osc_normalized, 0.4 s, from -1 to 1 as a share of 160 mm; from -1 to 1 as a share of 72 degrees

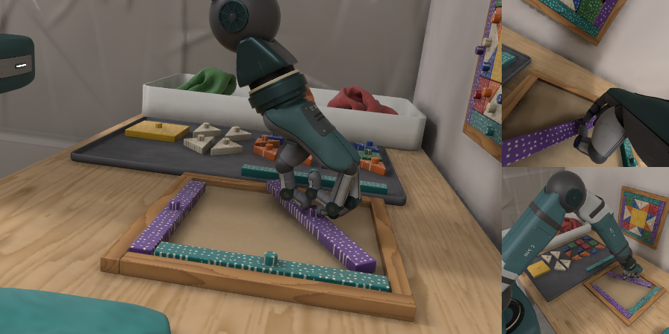R 622 -100 818, -5 15 -99, 92 -38 -11, 1, tips 18 34 106, 18 57 108, 7 44 67. Base. Camera 586 -661 1033, -7 96 -28, 99 10 9

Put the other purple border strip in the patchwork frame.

[0.013, 0.015, -0.045, 0.002, 0.000, 0.002, 0.99, 0.000, 0.000, 0.000, 0.000, 0.000, 0.000, 0.000, 0.000, 0.000, 0.000, 0.000, 0.000]
